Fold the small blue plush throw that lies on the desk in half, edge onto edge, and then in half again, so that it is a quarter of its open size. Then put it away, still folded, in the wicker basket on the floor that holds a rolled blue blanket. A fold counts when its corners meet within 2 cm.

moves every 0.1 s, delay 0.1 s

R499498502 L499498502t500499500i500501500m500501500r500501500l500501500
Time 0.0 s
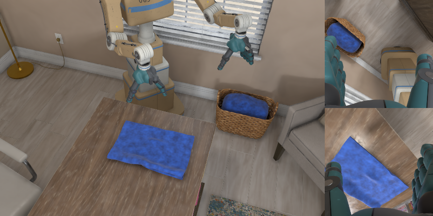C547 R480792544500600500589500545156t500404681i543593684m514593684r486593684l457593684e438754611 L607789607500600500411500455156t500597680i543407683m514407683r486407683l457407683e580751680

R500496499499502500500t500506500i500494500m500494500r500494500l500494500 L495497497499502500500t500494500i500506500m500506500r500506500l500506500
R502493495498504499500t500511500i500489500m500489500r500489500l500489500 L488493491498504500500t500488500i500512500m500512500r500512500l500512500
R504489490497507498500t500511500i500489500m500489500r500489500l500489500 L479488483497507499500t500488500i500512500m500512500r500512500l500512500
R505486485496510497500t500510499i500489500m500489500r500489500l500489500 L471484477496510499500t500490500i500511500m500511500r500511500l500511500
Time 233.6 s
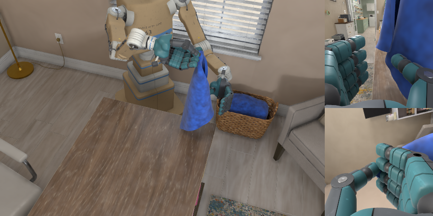C547 R537708515595511471497597525000t500489678i543505683m514505683r486505683l457505683e444755590 L572796527469497405405500531051t500540680i543463684m514463684r486463684l457463684e568810669

L511506501500494499500
L506505496500495500500
L501503490
L497500487
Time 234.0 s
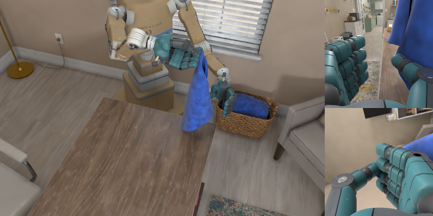C547 R537708515595511471497597525000t500489678i543505683m514505683r486505683l457505683e444755590 L575799523476497403403500524051t500540680i543463684m514463684r486463684l457463684e567809668

L495498487501499500500
L494497488
L495497490
L497497496
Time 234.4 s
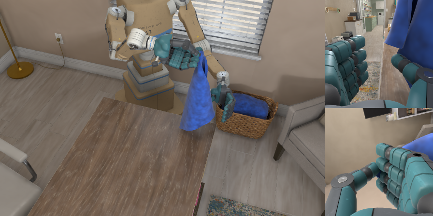C547 R537708515595511471497597525000t500489678i543505683m514505683r486505683l457505683e444755590 L573800516476498403403500524051t500540680i543463684m514463684r486463684l457463684e565802661

hold
hold
hold
hold
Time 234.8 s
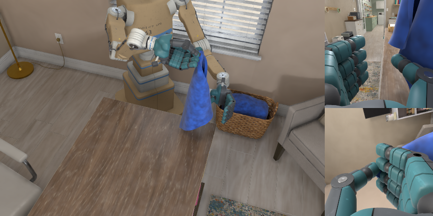C547 R537708515595511471497597525000t500489678i543505683m514505683r486505683l457505683e444755590 L573800516476498403403500524051t500540680i543463684m514463684r486463684l457463684e565801661

hold
hold
hold
hold
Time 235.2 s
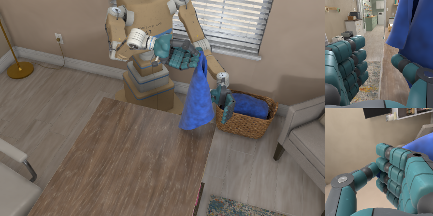C547 R537708515595511471497597525000t500489678i543505683m514505683r486505683l457505683e444755590 L573800516476498403403500524051t500540680i543463684m514463684r486463684l457463684e565801661

hold
hold
hold
hold
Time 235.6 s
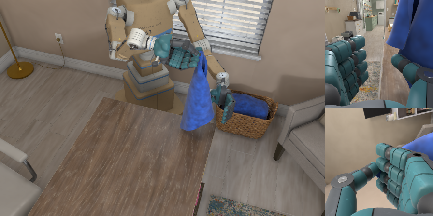C547 R537708515595511471497597525000t500489678i543505683m514505683r486505683l457505683e444755590 L573800516476498403403500524051t500540680i543463684m514463684r486463684l457463684e565801661

hold
hold
hold
hold
hold
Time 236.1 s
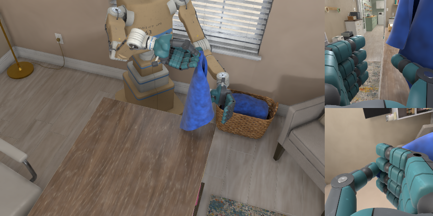C547 R537708515595511471497597525000t500489678i543505683m514505683r486505683l457505683e444755590 L573800516476498403403500524051t500540680i543463684m514463684r486463684l457463684e565801661

hold
hold
hold
hold
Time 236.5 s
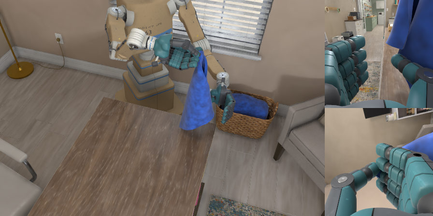C547 R537708515595511471497597525000t500489678i543505683m514505683r486505683l457505683e444755590 L573800516476498403403500524051t500540680i543463684m514463684r486463684l457463684e565801661

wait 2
L497497501
L495496497499500500500
L494495496
L494496497500500500500
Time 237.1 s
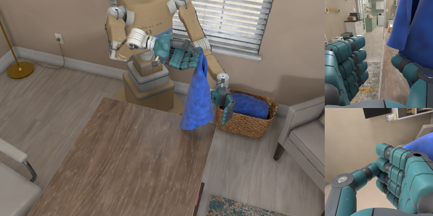C547 R537708515595511471497597525000t500489678i543505683m514505683r486505683l457505683e444755590 L572800513476497403403500524051t500540680i543463684m514463684r486463684l457463684e564796658

L493497497500501500500
L493496499
L492494503
L491495505
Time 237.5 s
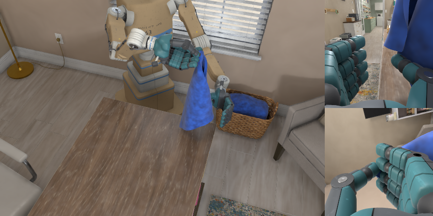C547 R537708515595511471497597525000t500489678i543505683m514505683r486505683l457505683e444755590 L569800509475497403403500525051t500540680i543463684m514463684r486463684l457463684e562788653

L489496506
L487496506
L487497507500501500500
L488496508
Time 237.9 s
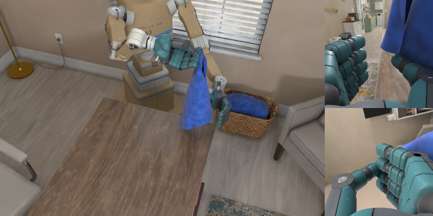C547 R537708515595511471497597525000t500489678i543505683m514505683r486505683l457505683e444755590 L565800508475497403403500525051t500540680i543463684m514463684r486463684l457463684e560789653

L488495508
L489496508
L492496508
hold
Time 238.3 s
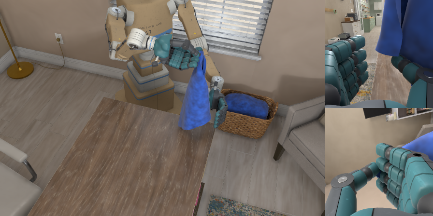C547 R537708515595511471497597525000t500489678i543505683m514505683r486505683l457505683e444755590 L561800508475497403403500525051t500540680i543463684m514463684r486463684l457463684e558792654

hold
hold
hold
hold
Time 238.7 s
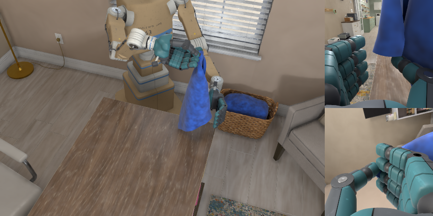C547 R537708515595511471497597525000t500489678i543505683m514505683r486505683l457505683e444755590 L561800508474497403403500526051t500540680i543463684m514463684r486463684l457463684e558792654

hold
hold
hold
hold
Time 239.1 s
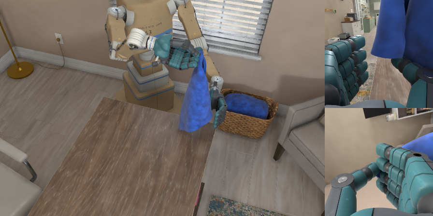C547 R537708515595511471497597525000t500489678i543505683m514505683r486505683l457505683e444755590 L561800508474497403403500526051t500540680i543463684m514463684r486463684l457463684e558792654

hold
hold
hold
hold
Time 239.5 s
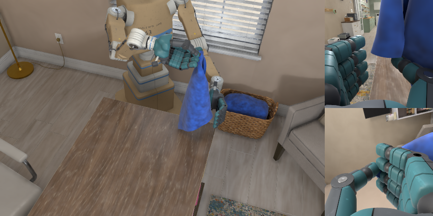C547 R537708515595511471497597525000t500489678i543505683m514505683r486505683l457505683e444755590 L561800508474497403403500526051t500540680i543463684m514463684r486463684l457463684e558792654

hold
hold
hold
hold
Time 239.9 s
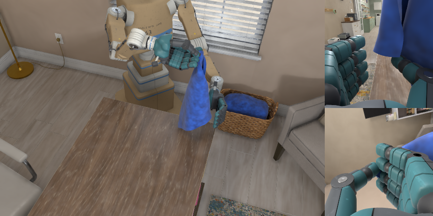C547 R537708515595511471497597525000t500489678i543505683m514505683r486505683l457505683e444755590 L561800508474497403403500526051t500540680i543463684m514463684r486463684l457463684e558792654

hold
hold
hold
hold
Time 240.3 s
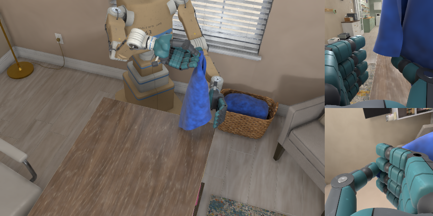C547 R537708515595511471497597525000t500489678i543505683m514505683r486505683l457505683e444755590 L561800508474497403403500526051t500540680i543463684m514463684r486463684l457463684e558792654

hold
hold
hold
hold
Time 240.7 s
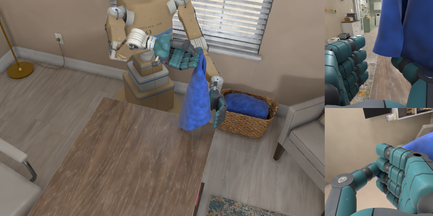C547 R537708515595511471497597525000t500489678i543505683m514505683r486505683l457505683e444755590 L561800508474497403403500526051t500540680i543463684m514463684r486463684l457463684e558792654

hold
hold
hold
hold
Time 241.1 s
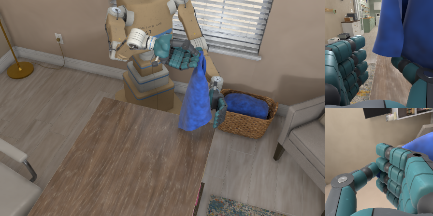C547 R537708515595511471497597525000t500489678i543505683m514505683r486505683l457505683e444755590 L561800508474497403403500526051t500540680i543463684m514463684r486463684l457463684e558792654

hold
hold
hold
hold
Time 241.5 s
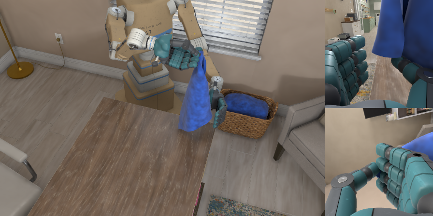C547 R537708515595511471497597525000t500489678i543505683m514505683r486505683l457505683e444755590 L561800508474497403403500526051t500540680i543463684m514463684r486463684l457463684e558792654

hold
hold
hold
hold
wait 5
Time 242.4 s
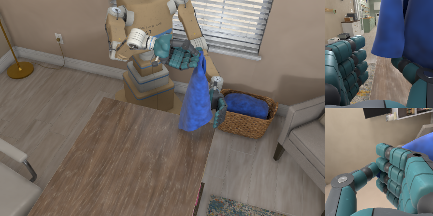C547 R537708515595511471497597525000t500489678i543505683m514505683r486505683l457505683e444755590 L561800508474497403403500526051t500540680i543463684m514463684r486463684l457463684e558792654

hold
hold
hold
hold
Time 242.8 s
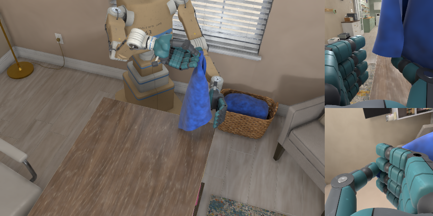C547 R537708515595511471497597525000t500489678i543505683m514505683r486505683l457505683e444755590 L561800508474497403403500526051t500540680i543463684m514463684r486463684l457463684e558792654

hold
hold
hold
hold
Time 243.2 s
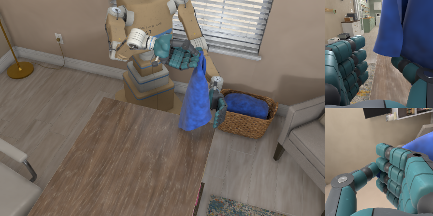C547 R537708515595511471497597525000t500489678i543505683m514505683r486505683l457505683e444755590 L561800508474497403403500526051t500540680i543463684m514463684r486463684l457463684e558792654

hold
hold
L497489508
L495483508
L494481508
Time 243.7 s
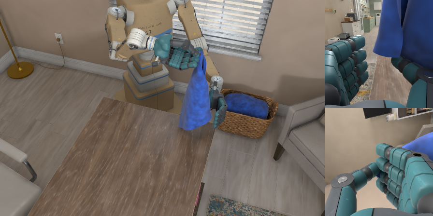C547 R537708515595511471497597525000t500489678i543505683m514505683r486505683l457505683e444755590 L561798509474497403403500526051t500540680i543463684m514463684r486463684l457463684e558794655

L494482508
L494482507
L495483507
L497488507
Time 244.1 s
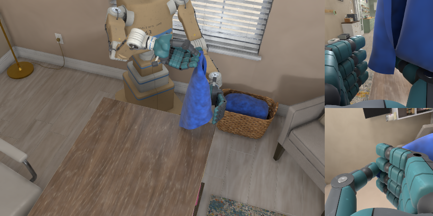C547 R537708515595511471497597525000t500489678i543505683m514505683r486505683l457505683e444754590 L559791509475497403403500525051t500540680i543463684m514463684r486463684l457463684e558796656

L498494506
hold
hold
L499496506501500500500
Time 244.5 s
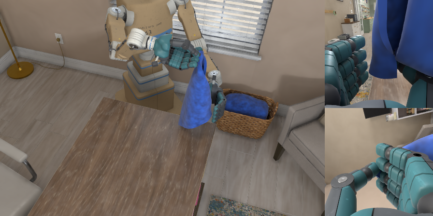C547 R537708515595511471497597525000t500489678i543505683m514505683r486505683l457505683e444755590 L559790509475497403403500525051t500540680i543463684m514463684r486463684l457463684e558796656

hold
L499497506500500500500
hold
L498497505
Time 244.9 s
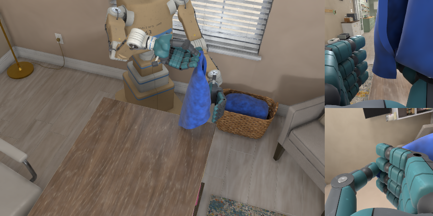C547 R537708515595511471497597525000t500489678i543505683m514505683r486505683l457505683e444755590 L559790510475498403403500525051t500540680i543463684m514463684r486463684l457463684e558796656

hold
hold
hold
hold
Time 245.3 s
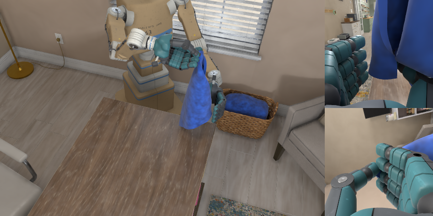C547 R537708515595511471497597525000t500489678i543505683m514505683r486505683l457505683e444755590 L559790509475498403403500525051t500540680i543463684m514463684r486463684l457463684e558796656

hold
hold
hold
hold
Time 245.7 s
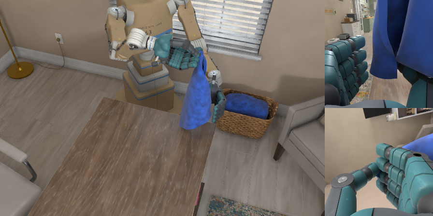C547 R537708515595511471497597525000t500489678i543505683m514505683r486505683l457505683e444755590 L559790509475498403403500526051t500540680i543463684m514463684r486463684l457463684e558796656

hold
hold
hold
hold
